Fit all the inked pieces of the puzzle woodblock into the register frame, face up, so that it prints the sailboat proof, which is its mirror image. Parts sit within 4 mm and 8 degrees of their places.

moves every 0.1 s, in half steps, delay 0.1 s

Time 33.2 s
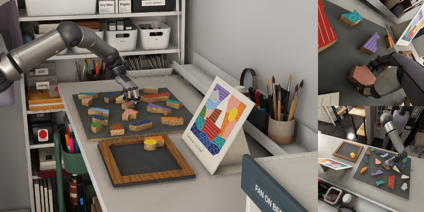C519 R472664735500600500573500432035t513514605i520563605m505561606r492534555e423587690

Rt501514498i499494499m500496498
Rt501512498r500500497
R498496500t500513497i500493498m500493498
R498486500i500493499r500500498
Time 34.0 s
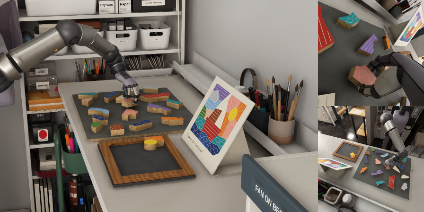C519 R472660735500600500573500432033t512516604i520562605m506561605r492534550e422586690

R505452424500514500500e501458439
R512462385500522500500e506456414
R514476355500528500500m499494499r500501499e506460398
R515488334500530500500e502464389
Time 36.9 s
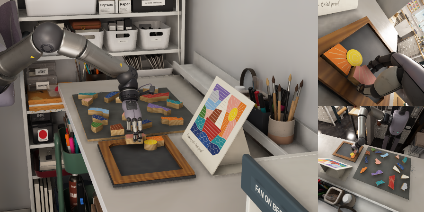C519 R483660639500600500520500402033t513516605i520562605m505561606r492537546e418579633

R502500498
R500504498
R500506500
R498510500
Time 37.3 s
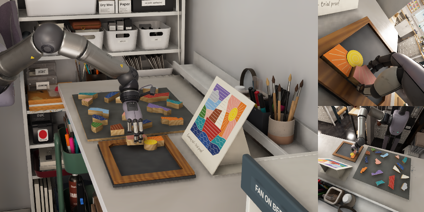C519 R483661638500600500520500402033t513516605i520562605m505561606r492537546e419579633

R498510502
R498508502
R498506502e503508495
hold
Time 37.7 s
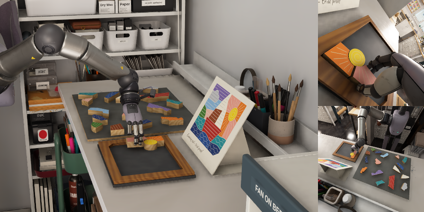C519 R483663638500600500520500402033t513516605i520562605m505561606r492537546e419580633

hold
hold
R498498502
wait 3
Rt501510498i499495499m500496498
Rt500503500i500498500m500498500
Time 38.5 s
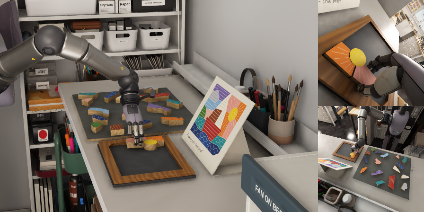C519 R483663638500600500520500402033t513516605i520562605m505561606r492537546e420581633

Rt500499500i500501500m500501500
Rt500498500i500502500m500502500
Rt500497500i500504500m500503500
Rt500496500i500504500m500504500
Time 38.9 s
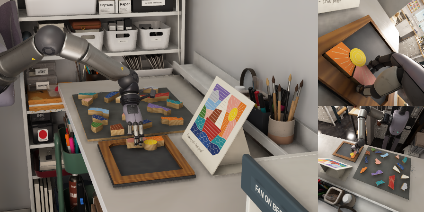C519 R483663638500600500520500402036t512514605i520563606m505562606r492537546e420581633

Rt500498500m500504500r500499504
Rr500497505
Rr500498506
Rr500499505
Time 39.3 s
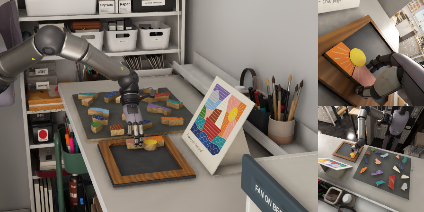C519 R483663638500600500520500402043t512511605i520567606m505567606r492535550e420581633

hold
Rr500500502
hold
Rr500500501
hold
R498490502t500492500i500508500m500508500
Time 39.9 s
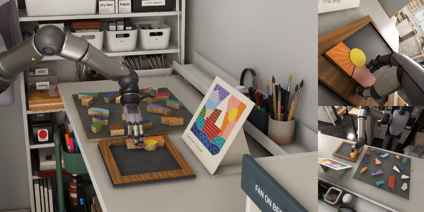C519 R483663638500600500520500402043t512511605i520567606m505567606r492534555e420581633

R498476502
R498462502500498500500
R497452505500494500500
R495448511500482500500
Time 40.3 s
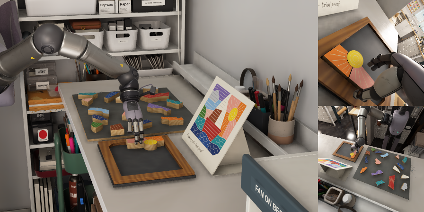C519 R483659638500600500520500402058t512504605i520574606m505575606r492534555e419579633

R495448521500466500500
R495458533500444500500e464480471
R492472546500422500500e460486461
R492484554500408500500e461496451
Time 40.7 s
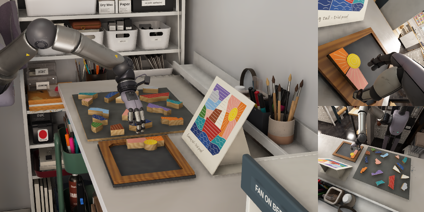C519 R483652642500600500541500409059t512503605i520575606m505575606r492534555e414575630

R490492558500400500500
R490496560500396500500
R490498560500396500500
R490498560500396500500e470526446
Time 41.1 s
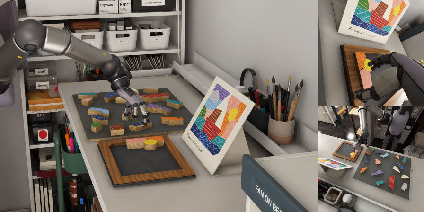C519 R482651651499600499583500444059t512503605i520575606m505575606r492534555e408575623

R490498560502396500500e476534447
R490498560502396500500e481540452
R490498560502396500500e488540459
R490498560500396498500e497546466
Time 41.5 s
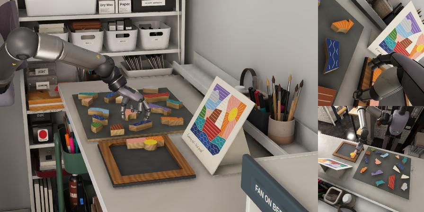C519 R480651660499600500600501499059t512503605i520575606m505575606r492534555e404579615

R492498560500396498500e508550473
R492498560502396498500e519558479
R492498560502394500500e529558490
R492498558502394500500e536554501
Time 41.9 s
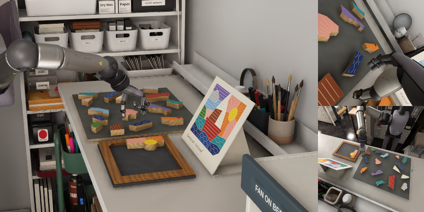C519 R479651670499600499584501554059t512503605i520575606m505575606r492534555e405587610

R492498558502394498500
R492498560502394498500
R491498562502394500500
R491498562502394500500
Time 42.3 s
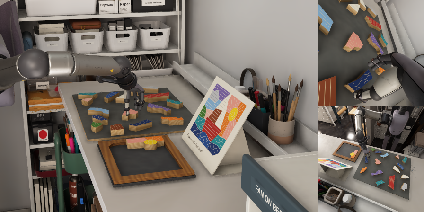C519 R478651679500600498540502592059t512503605i520575606m505575606r492534555e412594612

R489498562502394500500
R489498562504394499500
R489498562502394500500
R491498562502394500500
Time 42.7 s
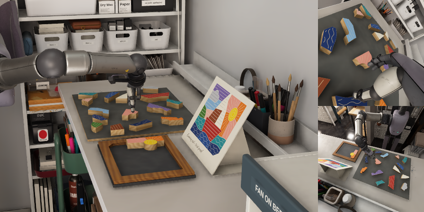C519 R477651688500600499482501598059t512503605i520575606m505575606r492534555e422596624

R491498562502394500500
R491500562502396502500
R488500560500396502500
R488500558500400500500
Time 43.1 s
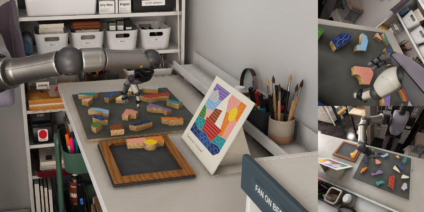C519 R476651698500600500430500572059t512503605i520575606m505575606r492534555e431599642

R490502554500408500500
R490506544500424500500
R491510534500444500500
R493510521500464500500
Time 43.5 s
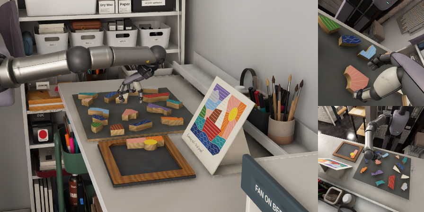C519 R475652706500600500405500530059t512503605i520575606m505575606r492534555e435603663

R495506511
hold
hold
hold
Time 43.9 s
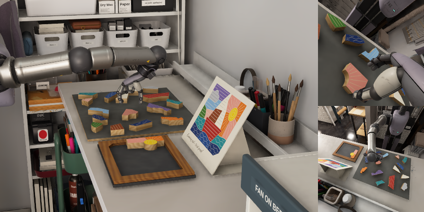C519 R474653708500600500402500519059t512503605i520575606m505575606r492534555e435605670

hold
R496516501
R496532501
R496542499
R498542500
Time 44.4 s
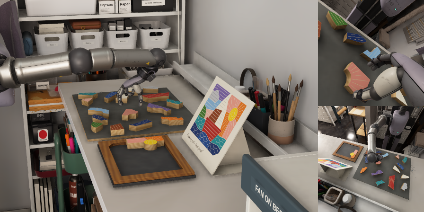C519 R474656708500600500402500519059t512503605i520575606m505575606r492534555e435606670

R498536500
R498530500
R498522500
R496516501
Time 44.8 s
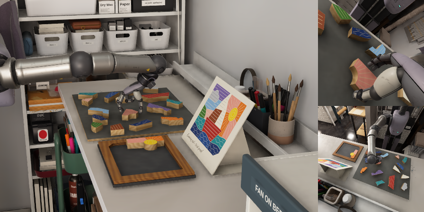C519 R474662708500600500402500519059t512503605i520575606m505575606r492534555e435609669

hold
hold
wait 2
Rt500504500i500496500m500495500
hold
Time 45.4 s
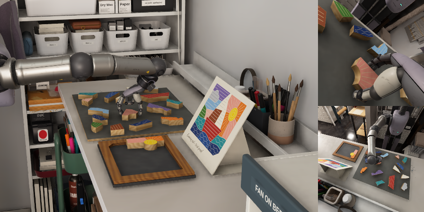C519 R474664708500600500402500519059t512503605i520575606m505575606r492534555e435610669

Rt500504500i500496500m500495500
Rt500504500i500496500m500495500
Rt500504500i500495500m500495500
Rt500504500i500495500m500497500
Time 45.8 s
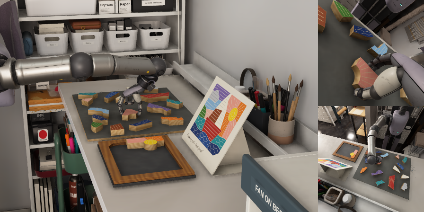C519 R474664708500600500402500519049t513508605i520570606m505569606r492534555e435610669

Rt500499500i500495500m500500499
Rt500503500i499499500m500497499
Rt501509500i499498500m500495499r500500498
Rt501514499i499497499m500494499
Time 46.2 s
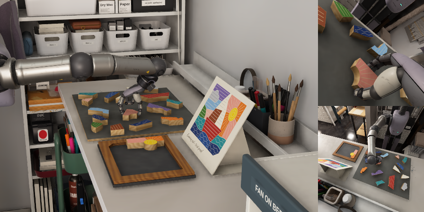C519 R474664708500600500402500519048t512507605i520566606m505568605r492534555e435610669

R498492502i500496499r500500497
R498482502i500494499m500493499
R498468500500502500500r500500498e499492494
R499458496500506500500r500500498
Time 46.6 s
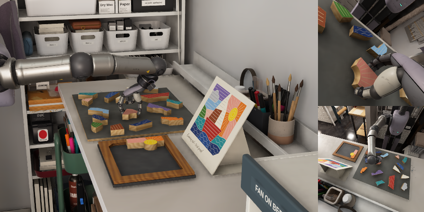C519 R474663708500600500402500519045t513509605i520567605m505567605r492534552e435609669

R504452483500516500500
R509450466500532500500t500512499r500500498
R516456445500554500500
R523468424500574500500r500501498
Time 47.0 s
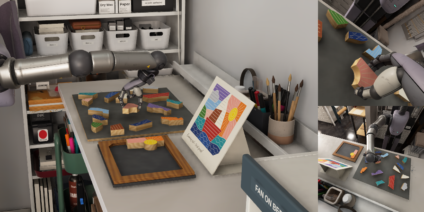C519 R475656706500600500404500527045t513509605i520567605m505567605r492534550e435606666

R527482409500588500500
R531490403500596500500
R532496402500598500500r500501498
R532496402500598500500
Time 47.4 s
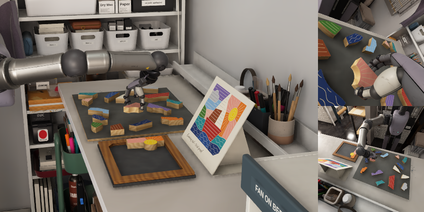C519 R480653692500600499425500566045t513509605i520567605m505567605r492535548e433602647

R532496402500598500500e451498386
R532496400502600500500
R532498400502600500500
R532498400502600500500
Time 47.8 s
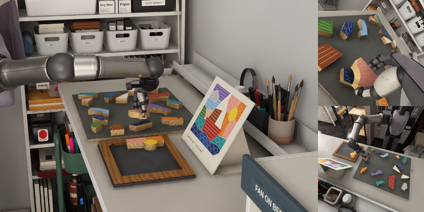C519 R485652676500600499471501596045t513509605i520567605m505567605r492536547e427601629

R532498400500598500500
R532496400500598500500
R532498400500598498500
R534498400500600498500
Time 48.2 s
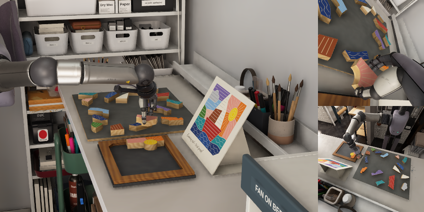C519 R491652659499600500526501596045t513509605i520567605m505567605r492536547e417601616

R534500402500600498500
R534504402500600500500e463500469
R531508407502594500500e472502476
R530510413502586498500e482500484
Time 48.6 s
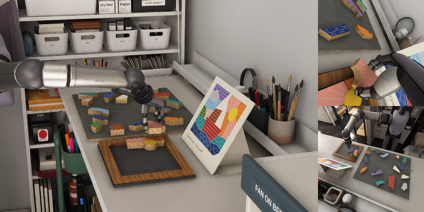C519 R497653643500600499574501568045t513509605i520567605m505567605r492536547e410600608

R524512430500572498500
R519512449500554498500
R512510468498534500500
R506506483498518500500
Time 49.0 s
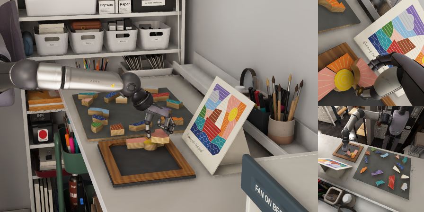C519 R501655630500600500595500531045t513509605i520567605m505567605r492536547e407600607

hold
hold
hold
hold
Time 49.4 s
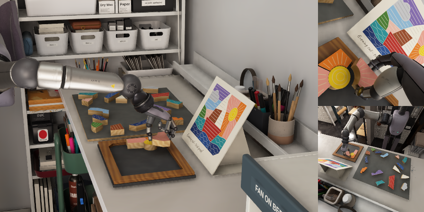C519 R502656628500600500597500523045t513509605i520567605m505567605r492536547e408599607

hold
hold
R497498505
hold
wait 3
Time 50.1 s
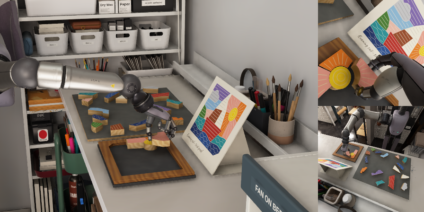C519 R502656628500600500597500523045t513509605i520567605m505567605r492536547e408599607

R500502502498498498500
R503508504498496498500
R503512504498496498500
R500514502
R498516502
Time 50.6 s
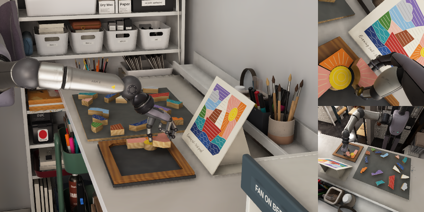C519 R502658628501600499597500525045t513509605i520567605m505567605r492536547e408599607

R496514503
R497512505
R495508505
R495506505
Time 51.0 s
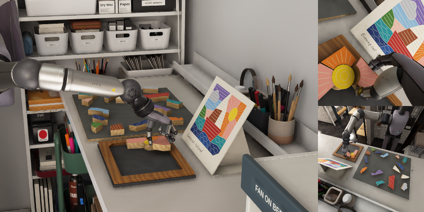C519 R502660628501600499597500525045t513509605i520567605m505567605r492536547e409600607

R496506503
R498508502
R498510502
R498508502
